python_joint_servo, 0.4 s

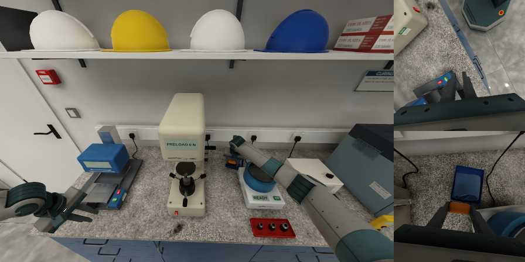R joints 56 23 -62 68 41 -77 53, 790 -225 951, 33 -8 -94, -26 -97 0, 61. L joints 38 94 -68 132 65 -52 -66, 390 462 1041, 24 -10 -96, -90 36 -26, 19. Torso joints 914. Camera 144 5 1658, 83 2 -56, 3 -100 0
right.servo_j([0.983, 0.408, -1.077, 1.178, 0.718, -1.344, 0.931])
right.gripper.move(0.061)
left.servo_j([0.668, 1.645, -1.188, 2.305, 1.134, -0.903, -1.153])
left.gripper.move(0.019)
torso.move(0.914)

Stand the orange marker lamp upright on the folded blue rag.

right.servo_j([1.065, 0.325, -1.052, 0.802, 0.757, -1.197, 0.754])
right.gripper.move(0.053)
left.servo_j([0.668, 1.646, -1.187, 2.304, 1.136, -0.902, -1.155])
